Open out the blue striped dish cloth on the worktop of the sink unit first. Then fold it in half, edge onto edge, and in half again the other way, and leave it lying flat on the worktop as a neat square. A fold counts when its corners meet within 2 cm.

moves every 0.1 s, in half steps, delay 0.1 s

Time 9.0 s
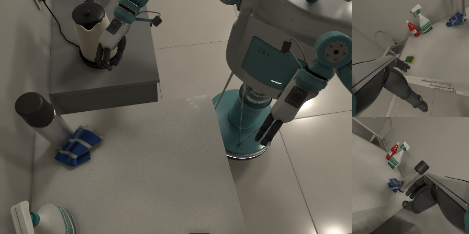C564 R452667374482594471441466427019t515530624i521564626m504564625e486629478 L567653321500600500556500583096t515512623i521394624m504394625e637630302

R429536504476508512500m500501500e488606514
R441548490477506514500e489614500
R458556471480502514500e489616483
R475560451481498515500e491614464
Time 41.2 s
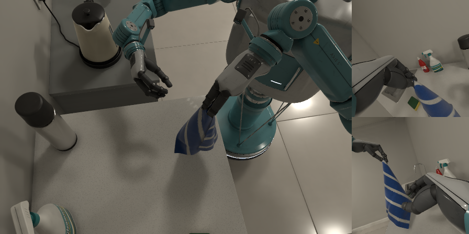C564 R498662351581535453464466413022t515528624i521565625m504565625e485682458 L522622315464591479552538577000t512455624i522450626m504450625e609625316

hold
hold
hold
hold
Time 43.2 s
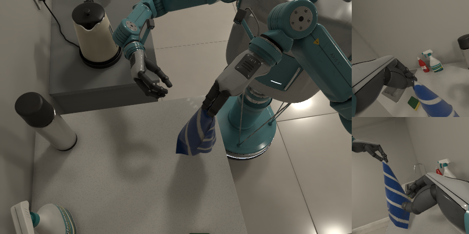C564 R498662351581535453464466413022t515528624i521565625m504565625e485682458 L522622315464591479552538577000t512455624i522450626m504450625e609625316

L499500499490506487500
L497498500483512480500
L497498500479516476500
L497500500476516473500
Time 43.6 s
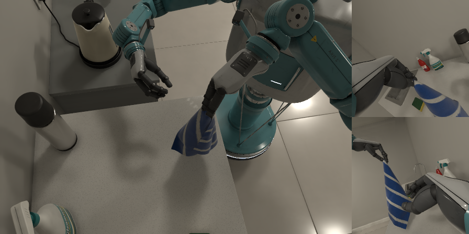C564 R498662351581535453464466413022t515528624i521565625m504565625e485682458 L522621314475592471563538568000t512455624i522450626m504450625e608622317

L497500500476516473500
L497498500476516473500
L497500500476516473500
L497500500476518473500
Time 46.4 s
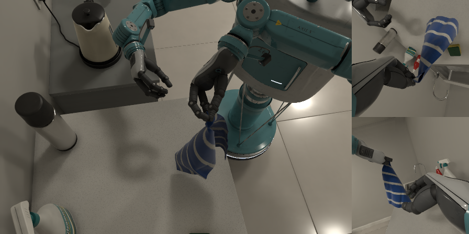C564 R498662351581535453464466413022t515528624i521565625m504565625e485682458 L522622309494503400579439494000t513454624i522450626m503449625e608606329

L503502497488510484500
L500500497493504490500
hold
L500500500500500500500
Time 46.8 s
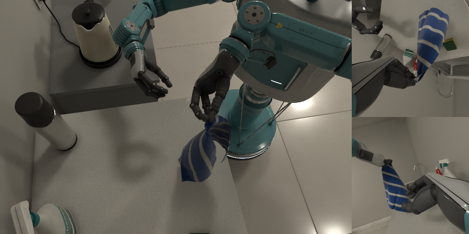C564 R498662351581535453464466413022t515528624i521565625m504565625e485682458 L522621308490497401574433495000t513453624i522450626m503449625e608605328

hold
hold
hold
hold
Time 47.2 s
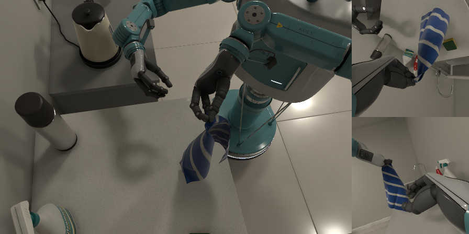C564 R498662351581535453464466413022t515528624i521565625m504565625e485682458 L522621308490497401574433494000t513453624i522450626m503449625e608605328

hold
hold
hold
hold
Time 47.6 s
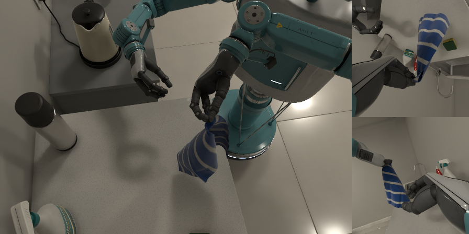C564 R498662351581535453464466413022t515528624i521565625m504565625e485682458 L522621308490497401574433494000t513453624i522450626m503449625e608605328

hold
hold
hold
hold
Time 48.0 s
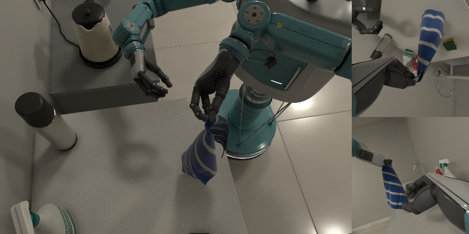C564 R498662351581535453464466413022t515528624i521565625m504565625e485682458 L522622308490497401574433494000t513453624i522450626m503449625e608605328

hold
hold
hold
hold
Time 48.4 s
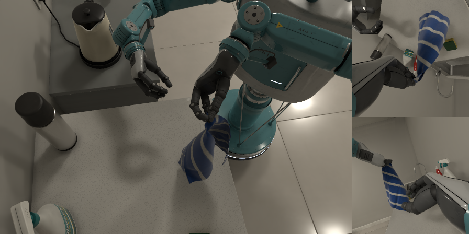C564 R498662351581535453464466413022t515528624i521565625m504565625e485682458 L522621308490497401574433494000t513453624i522450626m503449625e608605328

hold
hold
hold
hold
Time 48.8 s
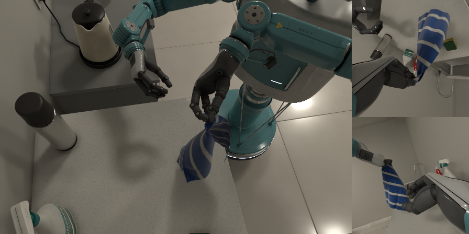C564 R498662351581535453464466413022t515528624i521565625m504565625e485682458 L522621308490497401574433494000t513453624i522450626m503449625e608605328

hold
hold
hold
hold
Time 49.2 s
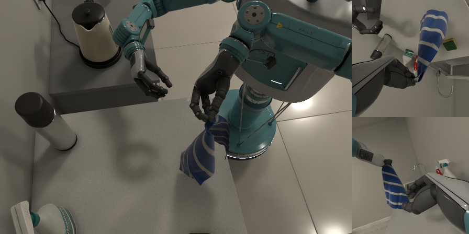C564 R498662351581535453464466413022t515528624i521565625m504565625e485682458 L522621308490497401574433494000t513453624i522450626m503449625e608605328

hold
hold
hold
hold
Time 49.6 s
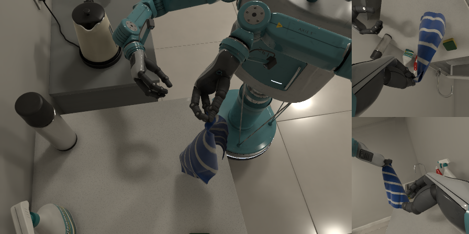C564 R498662351581535453464466413022t515528624i521565625m504565625e485682458 L522621308490497401574433494000t513453624i522450626m503449625e608605328

hold
hold
hold
hold
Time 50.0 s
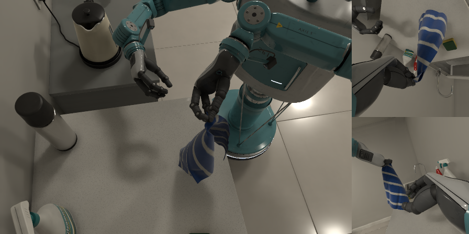C564 R498662351581535453464466413022t515528624i521565625m504565625e485682458 L522621308490497401574433494000t513453624i522450626m503449625e608605328

hold
hold
hold
hold
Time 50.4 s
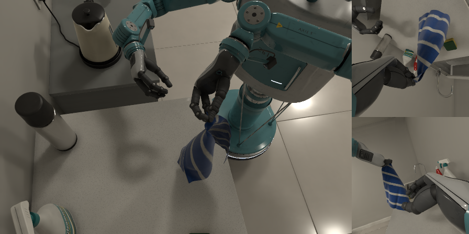C564 R498662351581535453464466413022t515528624i521565625m504565625e485682458 L522621308490497401574433494000t513453624i522450626m503449625e608605328

hold
hold
hold
hold
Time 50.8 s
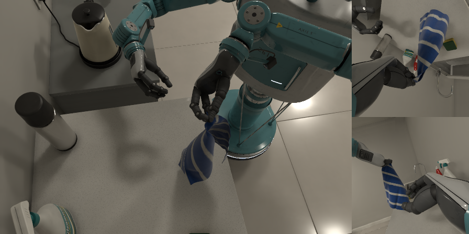C564 R498662351581535453464466413022t515528624i521565625m504565625e485682458 L522621308490497401574433494000t513453624i522450626m503449625e608605328

hold
hold
hold
hold
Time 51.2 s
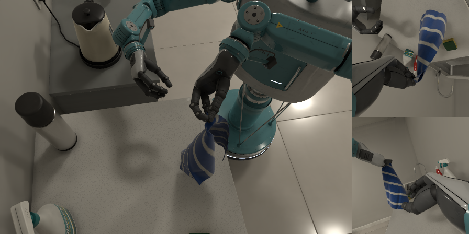C564 R498662351581535453464466413022t515528624i521565625m504565625e485682458 L522621308490497401574433494000t513453624i522450626m503449625e608605328

hold
hold
hold
hold
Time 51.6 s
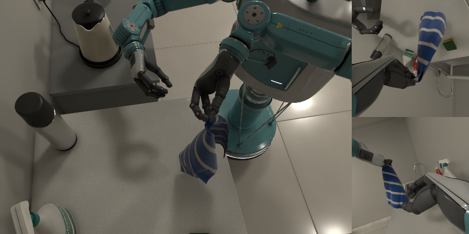C564 R498662351581535453464466413022t515528624i521565625m504565625e485682458 L522621308490497401574433494000t513453624i522450626m503449625e608605328

hold
hold
hold
hold
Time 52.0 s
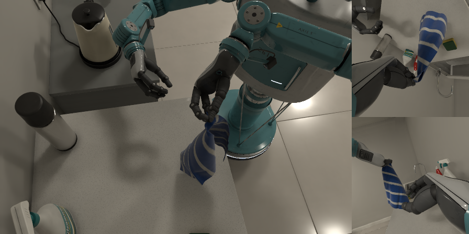C564 R498662351581535453464466413022t515528624i521565625m504565625e485682458 L522621308490497401574433494000t513453624i522450626m503449625e608605328

hold
hold
hold
hold
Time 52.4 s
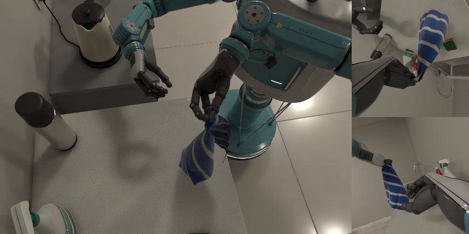C564 R498662351581535453464466413022t515528624i521565625m504565625e485682458 L522621308490497401574433494000t513453624i522450626m503449625e608605328

hold
hold
hold
hold
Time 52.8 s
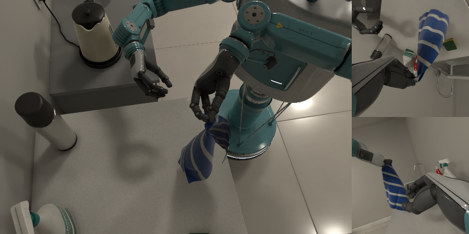C564 R498662351581535453464466413022t515528624i521565625m504565625e485682458 L522621308490497401574433494000t513453624i522450626m503449625e608605328

hold
hold
hold
hold
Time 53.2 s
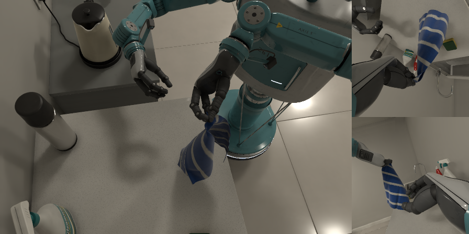C564 R498662351581535453464466413022t515528624i521565625m504565625e485682458 L522621308490497401574433494000t513453624i522450626m503449625e608605328

hold
hold
hold
hold
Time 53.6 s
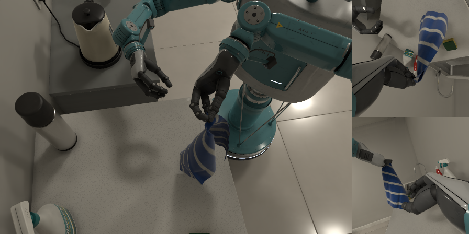C564 R498662351581535453464466413022t515528624i521565625m504565625e485682458 L522621308490497401574433494000t513453624i522450626m503449625e608605328

hold
hold
hold
hold
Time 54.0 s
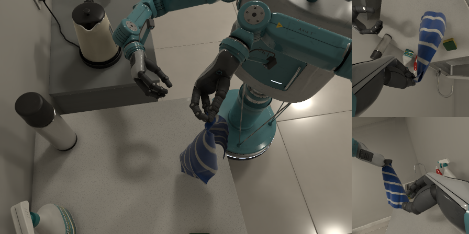C564 R498662351581535453464466413022t515528624i521565625m504565625e485682458 L522621308490497401574433494000t513453624i522450626m503449625e608605328

hold
hold
hold
hold
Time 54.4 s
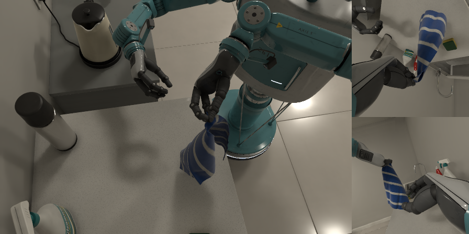C564 R498662351581535453464466413022t515528624i521565625m504565625e485682458 L522621308490497401574433494000t513453624i522450626m503449625e608605328

hold
L500500500493500504500
L500502503487500510500
L501504501483500517500
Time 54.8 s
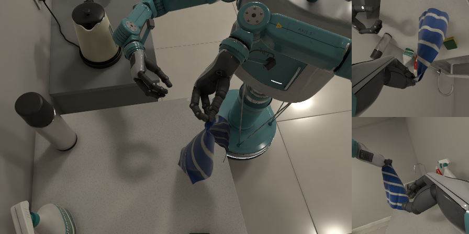C564 R498662351581535453464466413022t515528624i521565625m504565625e485682458 L522621309490491401577437498000t513453624i522450626m503449625e609605328

L501504501478500521500
L500504500476500521500
L499504501474500522500
L500506503476502524500e491506503
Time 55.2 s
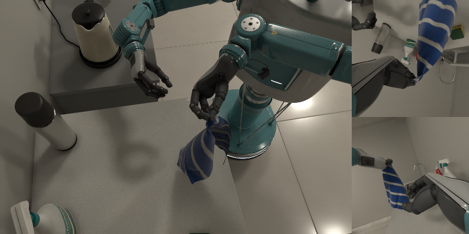C564 R498662351581535453464466413022t515528624i521565625m504565625e485682458 L522622309493474404586449507000t513453624i522449626m503449625e608607327

L500506503476502524500
R500500500 L500504500474500522500e485522495
L500504500474500522500e480536488
L499506501474500522500e482540487
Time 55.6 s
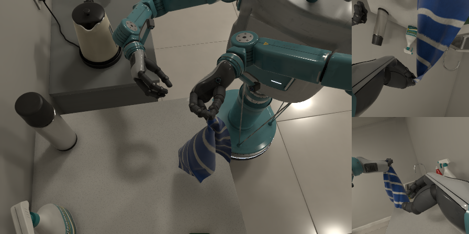C564 R498662351581535453464466413022t515528624i521565625m504565625e485682458 L523622309498456410593466514000t513453624i522449626m503449625e605611326

L499504501477500522500e480542488
L500504500481500518500
L500502500484500512500e490526493
L500502500490500507500
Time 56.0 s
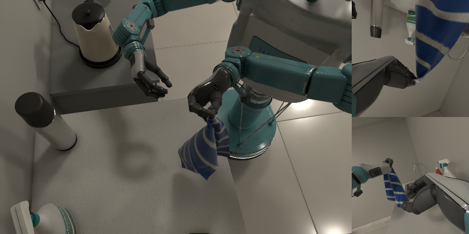C564 R498662351581535453464466413022t515528624i521565625m504565625e485682458 L523622310505444417597481518000t513453624i522449626m503449625e602618324

hold
hold
hold
hold
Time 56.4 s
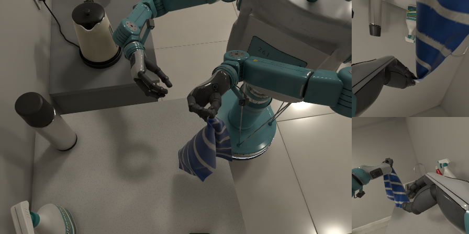C564 R498662351581535453464466413022t515528624i521565625m504565625e485682458 L523622310505443418597483518000t513453624i522449626m503449625e602619324

hold
hold
hold
hold
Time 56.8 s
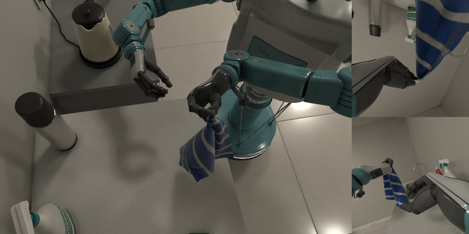C564 R498662351581535453464466413022t515528624i521565625m504565625e485682458 L523622310505443418597483518000t513453624i522449626m503449625e602619324

hold
hold
hold
hold
